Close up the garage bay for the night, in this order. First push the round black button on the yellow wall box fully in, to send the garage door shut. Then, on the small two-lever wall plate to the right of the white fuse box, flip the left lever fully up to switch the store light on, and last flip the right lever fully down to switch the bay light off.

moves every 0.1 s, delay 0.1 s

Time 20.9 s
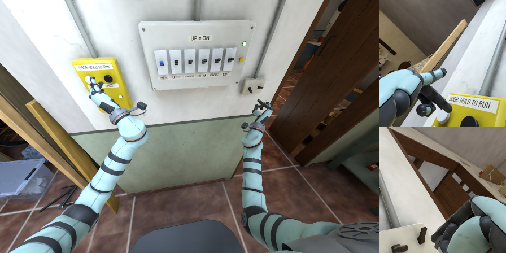C545 R581584378488474596584446496000t518537567i515540604m505537562e553626269 L425552354471478593575556536000t542426576i513454606m505463562e420613269

L502501513t485535491i497506498
L499500516t485535491i496504498
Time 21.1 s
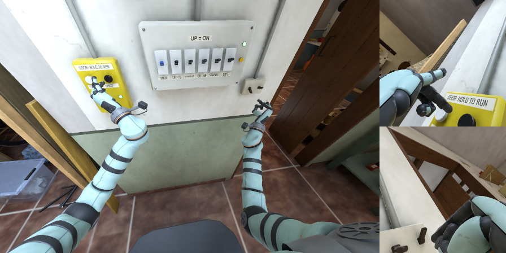C545 R581584378488474596584446496000t518537567i515540604m505537562e553626269 L425553357471478593575556537000t542426576i513454606m505463562e421612271

L498499515t484536490i497506498
L498498510t485535491
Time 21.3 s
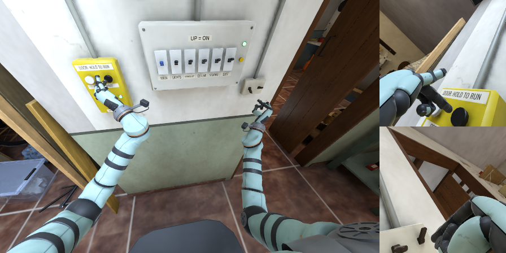C545 R581584378488474596584446496000t518537567i515540604m505537562e553626269 L425553360471478593575556537000t542426576i513454606m505463562e422610273

L498498507t486535491i496504498
L498498506t484536490i497505498
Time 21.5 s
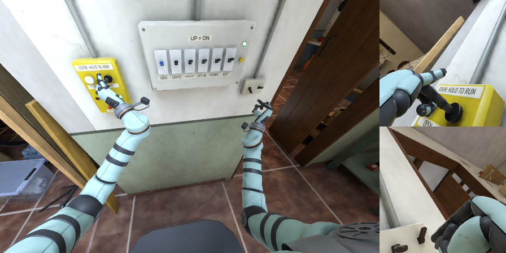C545 R581584378488474596584446496000t518537567i515540604m505537562e553626269 L425553363470478593575556537000t542426576i513454606m505463562e422610274

L499499506t484536490i497507497
L499499506t485535491i497505498
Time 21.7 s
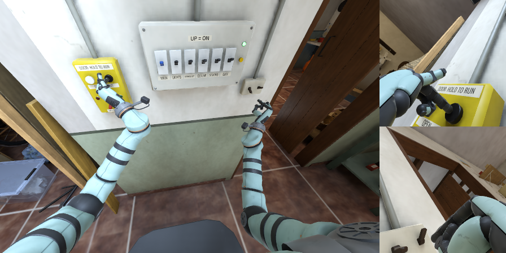C544 R581584378488474596584446496000t518537567i515540604m505537562e553626270 L424553364470478593574556537000t542426576i513455606m505463562e422609276

Lt486535491i497506498
Lt484537490
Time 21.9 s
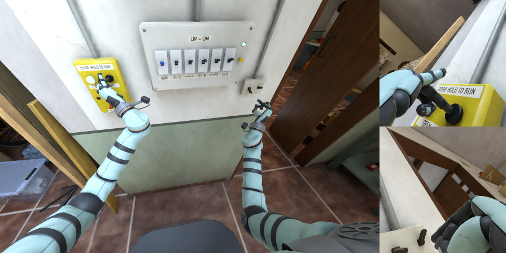C544 R581584379488474596584446496000t518537567i515540604m505537562e553626271 L424553364470478593574555537000t542426576i513455606m505463562e422609276

Lt485535491i497507497
Lt485535491
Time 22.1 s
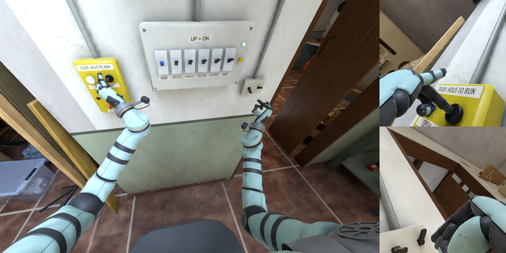C544 R581584379488474596584446496000t518537567i515540604m505537562e553626270 L424553364470478593574556537000t542426576i513455606m505463562e422609276

Lt484537490i498510496
Lt485536491i497508497
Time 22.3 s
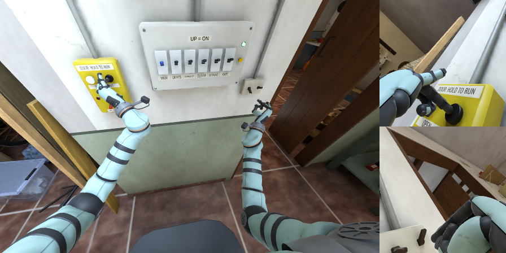C544 R581584379488474596584446496000t518537567i515540604m505537562e553626270 L424553364470478593574555537000t542426576i513455606m505463562e422609276

Lt486536491i497508497
Lt484537490i498509497
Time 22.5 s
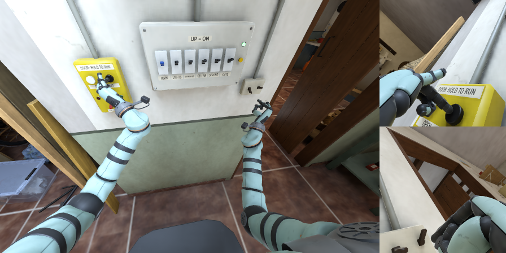C544 R581584379488474596584446496000t518537567i515540604m505537562e553626270 L424553364470478593574555537000t542426576i514456606m505463562e422609276

Lt484537490
Lt485536491
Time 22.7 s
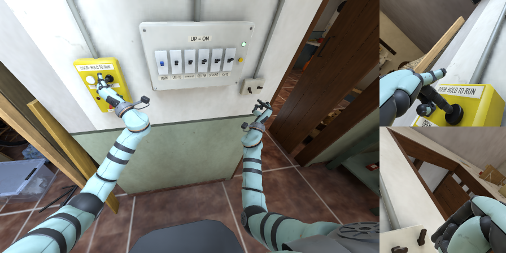C544 R581584379488474596584446496000t518537567i515540604m505537562e553626270 L424553364470478593574555537000t542426576i513455606m505463562e422609276

Lt485535491i499510496
Lt484537490
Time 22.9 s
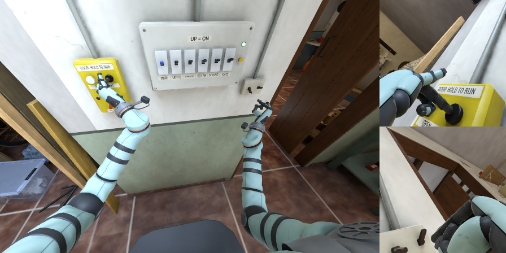C544 R581584379488474596584446496000t518537567i515540604m505537562e553626270 L424553364470478593574555537000t542426576i513455606m505463562e422609276

Lt485535491i500511496
Lt485535491i499516492
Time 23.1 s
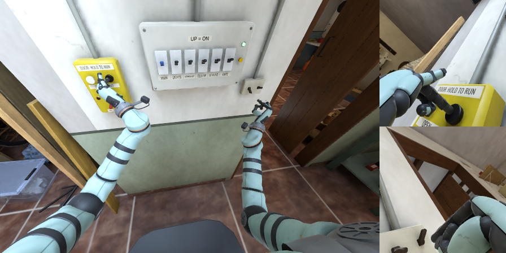C544 R581584379488474596584446496000t518537567i515540604m505537562e553626270 L424553364470478593574555537000t542426576i514456606m505463562e422609276

Lt484536490i502513495
Lt485535491i501513495
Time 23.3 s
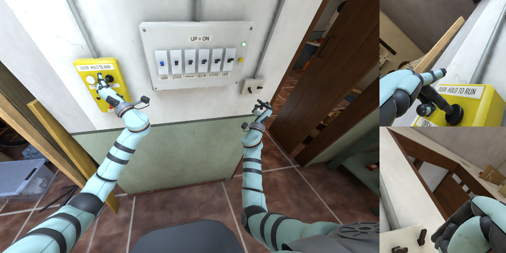C544 R581584379488474596584446496000t518537567i515540604m505537562e553626270 L424553364470478593574555537000t543427576i518460604m505463562e422609276

Lt484535491i495505498
Lt483536490i497510494
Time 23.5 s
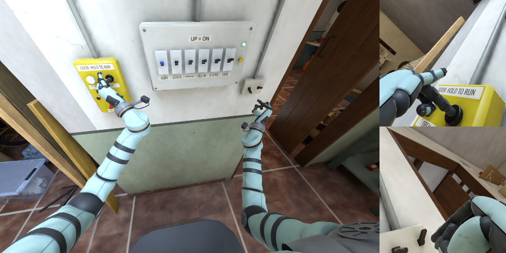C544 R581584379488474596584446496000t518537567i515540604m505537562e553626270 L424553364470478593574555537000t543426576i515462604m505463562e422609276

Lt483536490i497511494
Lt484535491
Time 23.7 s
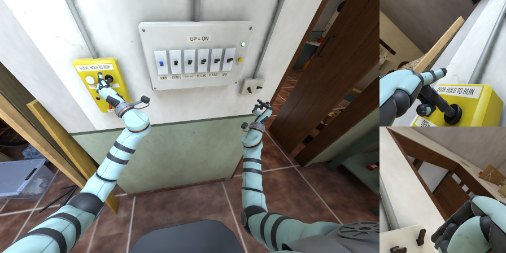C544 R581584379488474596584446496000t518537567i515540604m505537562e553626270 L424553364470478593574556537000t543427575i517463603m505463562e422609276

L500500506t483534491
Lt482535490i495504498
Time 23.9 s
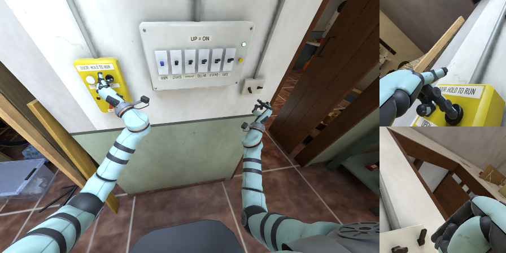C544 R581584379488474596584446496000t518537567i515540604m505537562e553626270 L424553364470478593575555537000t545427575i517469601m505463562e422609276

Lt483534491i494504497
Lt483533491
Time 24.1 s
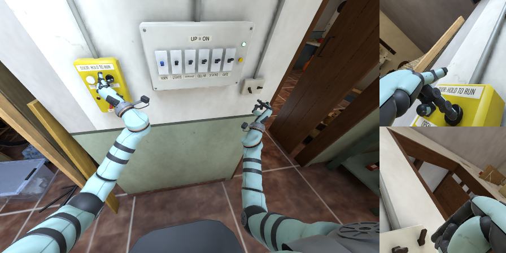C544 R581584379488474596584446496000t518537567i515540604m505537562e553626270 L424553364471478593575555537000t544427575i517469601m505463562e422609276

Lt482534491
Lt483533491
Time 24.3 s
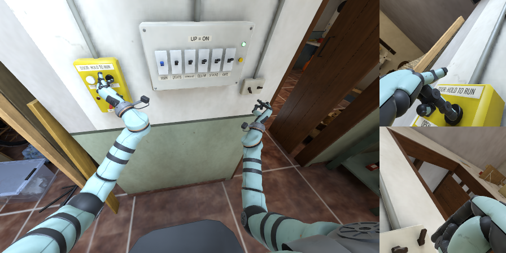C544 R581584379488474596584446496000t518537567i515540604m505537562e553626270 L424553364471478593575555537000t544427575i516470600m505463562e422609276

Lt483533492i497502499
Lt482534491
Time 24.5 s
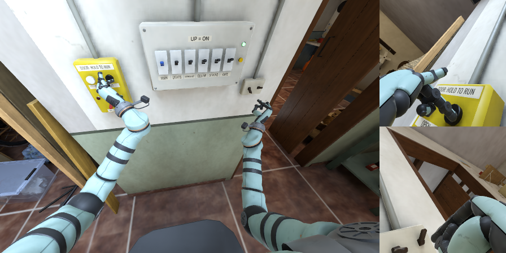C544 R581584379488474596584446496000t518537567i515540604m505537562e553626270 L424553364471478593575555537000t544427575i516470600m505463562e422609276

Lt482534491i496495502
Lt483532492i496502498
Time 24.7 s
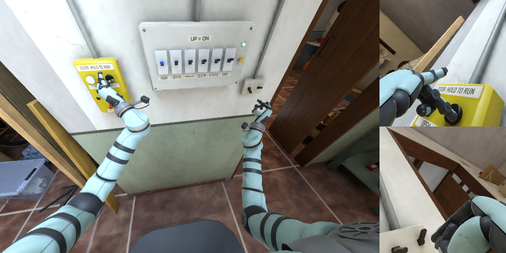C544 R581584379488474596584446496000t518537567i515540604m505537562e553626270 L424553364471478593575556537000t544427575i516470600m505463562e422609276

Lt483533491i496496501
Lt483533492i495497501
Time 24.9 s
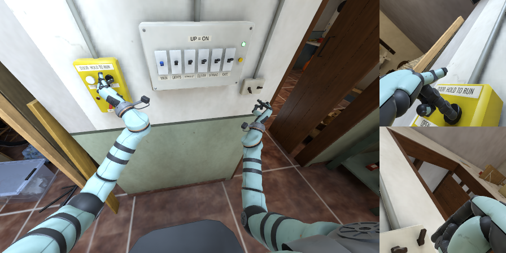C544 R581584379488474596584446496000t518537567i515540604m505537562e553626270 L424553364471478593575556537000t544427575i517468601m505463562e422609276

Lt483533491
Lt483534491
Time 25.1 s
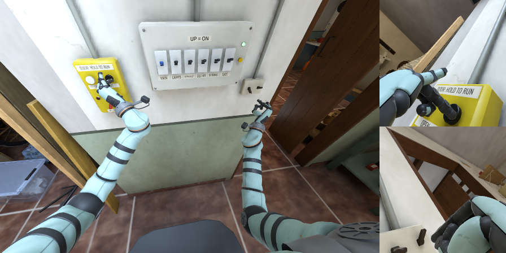C544 R581584379488474596584446496000t518537567i515540604m505537562e552626270 L425553364471478593575556536000t543427576i516466602m505463562e422609276

Lt484533492
Lt484533491
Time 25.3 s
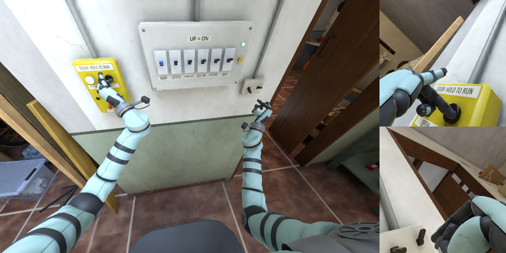C544 R581584379488474596584446496000t518537567i515540604m505537562e552626270 L425553364471478593575556536000t543427576i515465602m505463562e422609276

Lt483534491
Lt483534491i496498500
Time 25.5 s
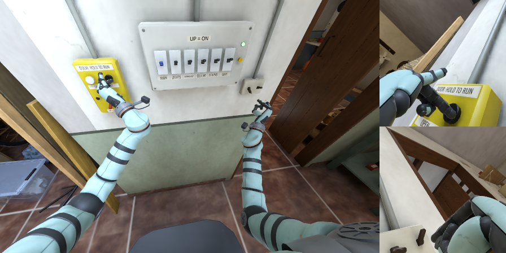C544 R581584379488474596584446496000t518537567i515540604m505537562e552626270 L425553364471478593575556536000t543427576i515466602m505463562e422609276

Lt484533491
Lt485533492
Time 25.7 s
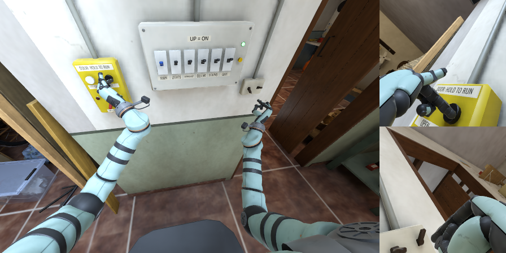C544 R581584379488474596584446496000t518537567i515540604m505537562e552626270 L425553364471478593575556536000t543426576i515465602m505463562e422609276

Lt483535490i495498501
Lt485533491
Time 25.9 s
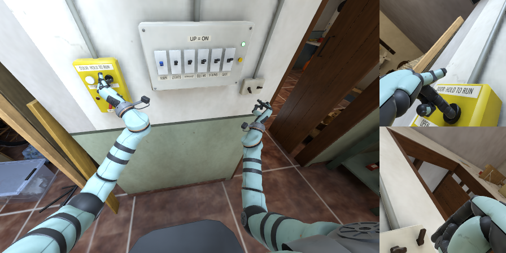C544 R581584379488474596584446496000t518537567i515540604m505537562e552626270 L425553364471478593575556537000t543426576i515465601m505463562e422609276

Lt485533492
Lt484535491i497500500
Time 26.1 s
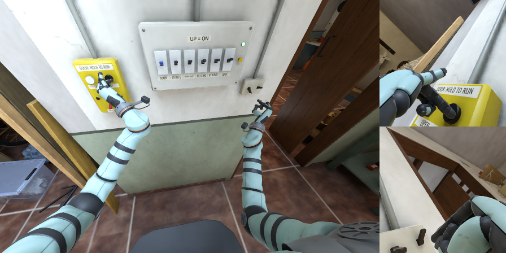C544 R581584379488474596584446496000t518537567i515540604m505537562e552626270 L425553364471478593575556536000t543426576i515465602m505463562e422609276

Lt485533491
Lt485533492
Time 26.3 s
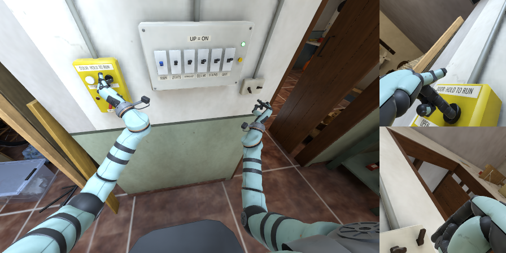C544 R581584379488474596584446496000t518537567i515540604m505537562e552626270 L425553364471478593575556536000t543426576i515465602m505463562e422609276

Lt483535491
Lt484535491i497500500
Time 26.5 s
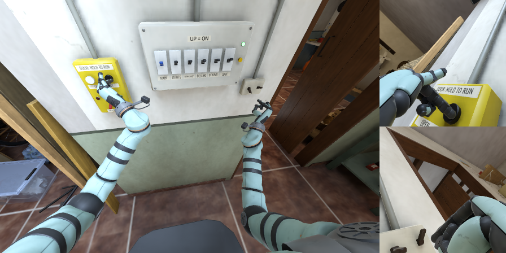C544 R581584379488474596584446496000t518537567i515540604m505537562e552626270 L425553364471478593575556537000t543426576i516466602m505463562e422609276

Lt485533492
Lt485534491i498501500
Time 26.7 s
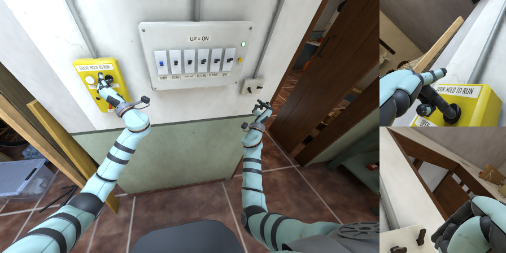C544 R581584379488474596584446496000t518537567i515540604m505537562e552626270 L425553364471478593575556537000t543426576i516466602m505463562e422609276

Lt485533491i497499500
Lt485534491i500503499
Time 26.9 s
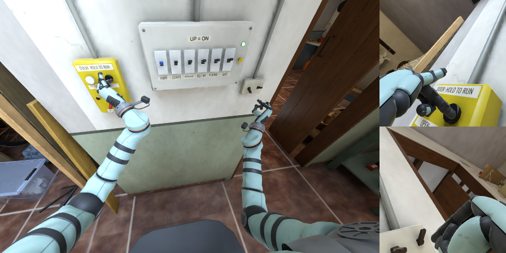C544 R581584379488474596584446496000t518537567i515540604m505537562e552626270 L425553364471478593575556537000t543426576i516466602m505463562e422609276

Lt483535491i498501499
Lt485533492i500504499
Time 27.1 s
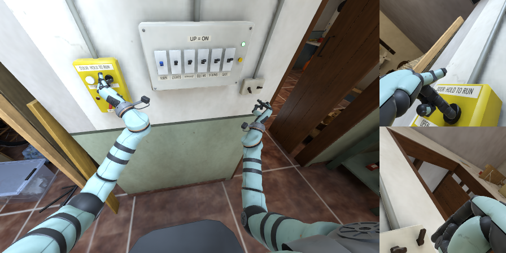C544 R581584379488474596584446496000t518537567i515540604m505537562e552626270 L425553364471478593575556537000t543426576i516466602m505463562e422609276

Lt485533491
Lt483535491
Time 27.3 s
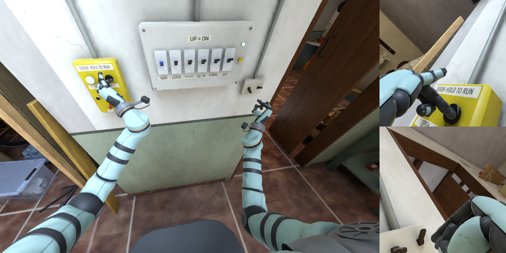C544 R581584379488474596584446496000t518537567i515540604m505537562e553626270 L425553364471478593575556537000t543427576i516467602m505463562e422609276

Lt483535490i498505497
Lt484533491i496498500
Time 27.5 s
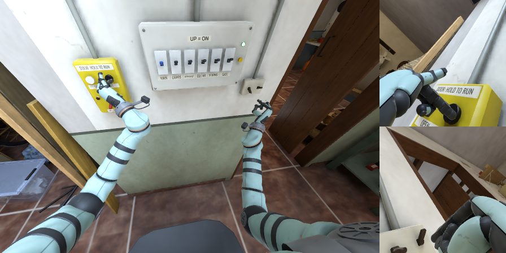C544 R581584379488474596584446496000t518537567i515540604m505537562e552626270 L425553364471478593575556537000t543427576i516467602m505463562e422609276

Lt484533492i496499500
Lt482534491
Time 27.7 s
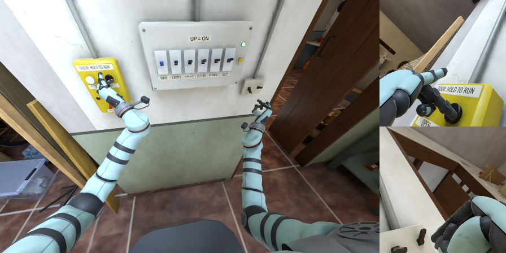C544 R581584379488474596584446496000t518537567i515540604m505537562e553626270 L425553364471478593575556537000t543427575i516467601m505463562e422609276

Lt484533492i496498501
Lt484533492
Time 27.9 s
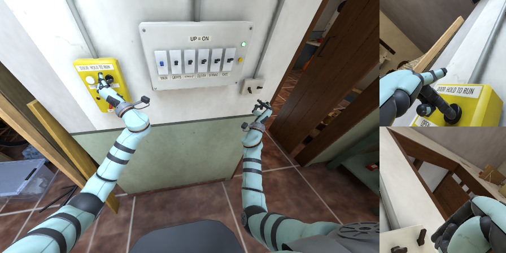C544 R581584379488474596584446496000t518537567i515540604m505537562e552626270 L425553364471478593575556537000t543427576i515466602m505463562e422609276

Lt483534491
Lt484533492
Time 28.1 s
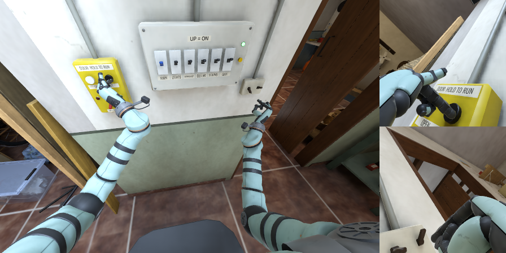C544 R581584379488474596584446496000t518537567i515540604m505537562e552626270 L425553364471478593575556536000t543427576i515465602m505463562e422609276

Lt484533492i496498500
Lt483534491
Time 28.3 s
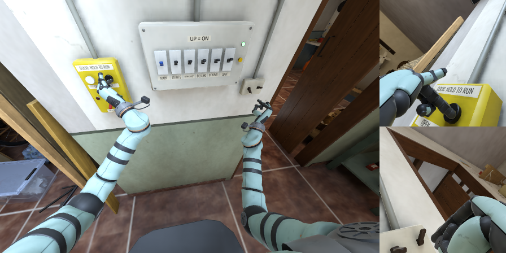C544 R581584379488474596584446496000t518537567i515540604m505537562e552626270 L425553364471478593575556536000t543427576i515465602m505463562e422609276

Lt483534491i495498500
Lt485533492
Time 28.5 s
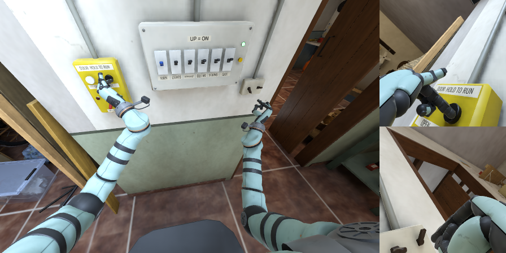C544 R581584379488474596584446496000t518537567i515540604m505537562e552626270 L425553364471478593575556537000t543426576i515465602m505463562e422609276

Lt485533491i495498501
Lt485533492
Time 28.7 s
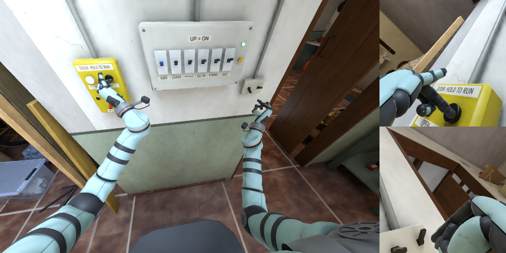C544 R581584379488474596584446496000t518537567i515540604m505537562e552626270 L425553364471478593575556537000t543426576i515465602m505463562e422609276

Lt485534491i496499501
Lt484534491i496500500
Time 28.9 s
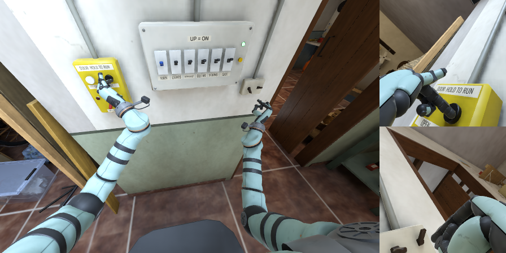C544 R581584379488474596584446496000t518537567i515540604m505537562e552626270 L425553364471478593575556536000t543426576i515465602m505463562e422609276

Lt484533492
Lt485533491
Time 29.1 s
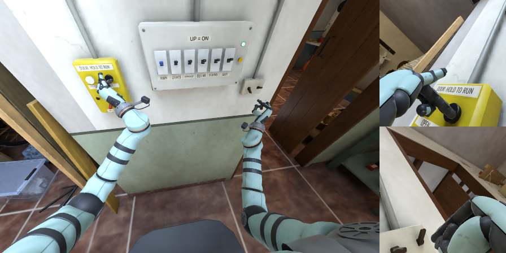C544 R581584379488474596584446496000t518537567i515540604m505537562e552626270 L425553364471478593575556536000t543426576i515465602m505463562e422609276

Lt483534491i496499500
Lt483535490
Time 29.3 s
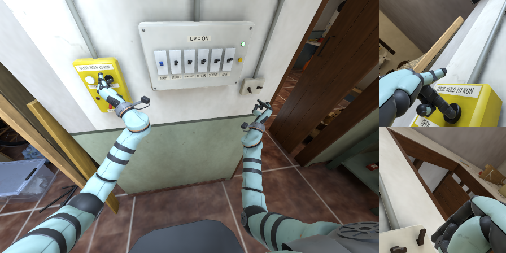C544 R581584379488474596584446496000t518537567i515540604m505537562e552626270 L425553364471478593575556536000t543426576i515465602m505463562e422609276

Lt485533491
Lt485533492
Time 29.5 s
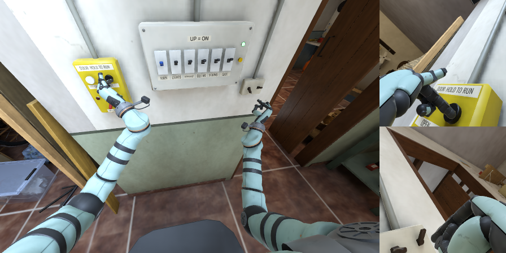C544 R581584379488474596584446496000t518537567i515540604m505537562e552626270 L425553364471478593575556536000t543426576i515465602m505463562e422609276

Lt483535490
Lt485533491
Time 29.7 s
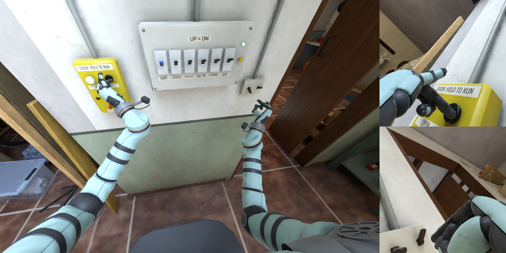C544 R581584379488474596584446496000t518537567i515540604m505537562e552626270 L425553364471478593575556537000t543426576i515465602m505463562e422609276

Lt485533492
Lt484534491
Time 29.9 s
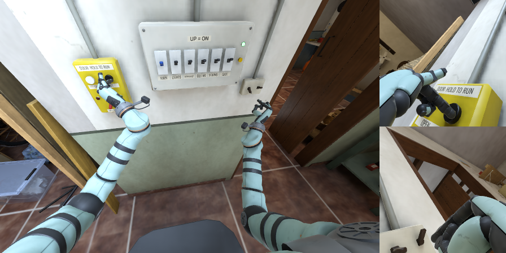C544 R581584379488474596584446496000t518537567i515540604m505537562e552626270 L425553364471478593575556537000t543426576i515465602m505463562e422609276

Lt484533491
Lt485533492
